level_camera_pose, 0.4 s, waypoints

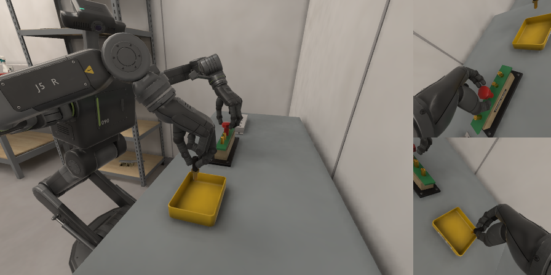R -25 208 357, -1 100 0, 100 1 7, 4, tips 15 37 124, 23 57 125, 6 55 126, -10 43 56, -22 42 51. L 75 239 677, -1 100 0, -67 0 74, 41, tips 15 -19 124, 24 -75 125, 6 -75 125, -10 -41 65, -21 -40 59. Base. Camera 351, 0 40 92, 100 0 0
R494552339499600500600501507004t500500500i500500500m500500500r500500500l500500500 L519560419499600500433500574041t500500500i500500500m500500500r500500500l500500500 B500500500

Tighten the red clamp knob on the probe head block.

R494552339499600500600501507000t500510497i499495498m500494498l501499501 L519560419500600499400500497041i500501500r500501501l500501501
